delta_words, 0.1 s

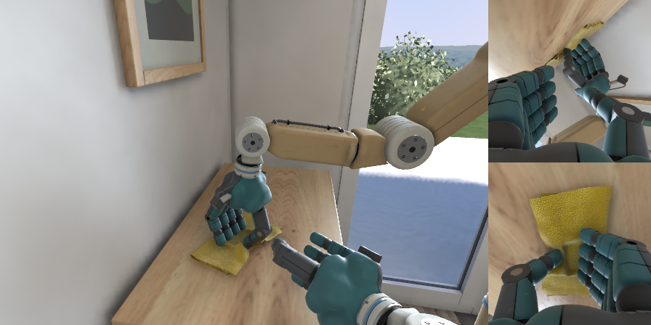R -10 441 599, -10 99 6, -80 -12 59, 28, tips 0 -27 179, 43 27 183, 14 27 183, -14 27 183, -43 27 183. L 101 370 439, -40 21 89, -80 -56 -23, 49, tips 0 39 180, 43 -36 184, 14 -36 184, -14 -36 184, -43 -36 184. Camera 1423, 0 38 93, 100 0 0

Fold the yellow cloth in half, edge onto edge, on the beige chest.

R down 4 away 1 tipright 1 open 5t500494502i500499500m500499500r500499500l500499500 L left 1 down 1 tipaway 0 open 1t500501500i500500500m500500500r500500500l500500500
